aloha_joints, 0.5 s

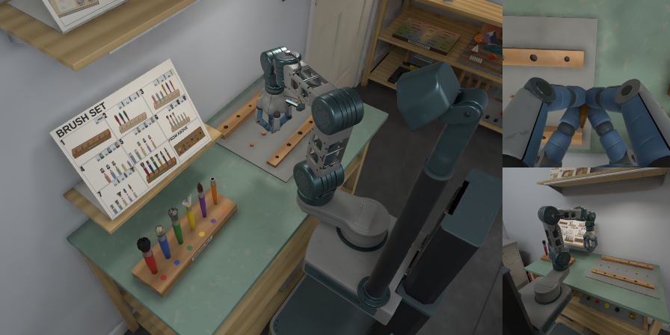R joints -8 32 -13 117 3 75 -73, 465 -91 222, 0 -2 -100, 69 73 -1, 6, tips 0 -12 156, 10 0 156, 0 12 156, -16 0 157. Torso joints 594. Base. Camera -86 751 1184, 39 -52 -76, -80 -60 0
[-0.143, 0.559, -0.220, 2.038, 0.051, 1.314, -1.281, 0.03, 0.000, -0.012, 0.156, 0.010, 0.000, 0.156, 0.000, 0.012, 0.156, -0.016, 0.000, 0.157, 0.594, 0.000, 0.000, 0.000]

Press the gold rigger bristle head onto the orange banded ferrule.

[-0.364, 0.471, -0.227, 2.018, 0.135, 1.343, -1.058, 0.00, 0.000, 0.008, 0.143, -0.020, 0.000, 0.133, 0.000, -0.019, 0.133, 0.020, 0.000, 0.131, 0.594, 0.000, 0.000, 0.000]
